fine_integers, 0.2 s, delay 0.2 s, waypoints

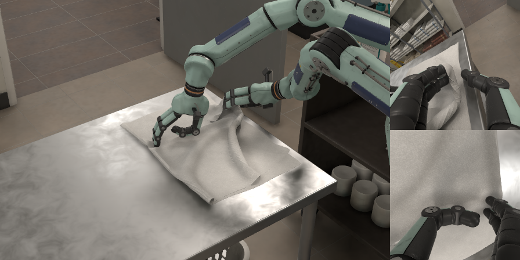R 803 -154 2, 21 8 -97, 91 34 22, 30, tips 0 27 128, 15 79 178, -15 79 178. L 657 -332 44, 76 -35 -54, -62 -62 -48, 26, tips 0 25 177, 15 -24 178, -15 -25 179. Camera 483 1478 1191, 14 -81 -57, -99 -17 0
80338,-15374,230,17168,24614,2789,2986,0,2674,12840,1517,7889,17763,-1517,7932,17780,65670,-33231,4446,-23382,13301,-14547,2643,0,2487,17671,1517,-2359,17829,-1517,-2453,17887

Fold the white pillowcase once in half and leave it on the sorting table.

80267,-15339,-86,17365,24685,2560,2893,0,2853,13242,1517,7831,17794,-1517,7817,17796,66508,-32641,4872,-23281,13303,-14491,7066,0,4691,17621,1517,-4555,17775,-1517,-4653,17787
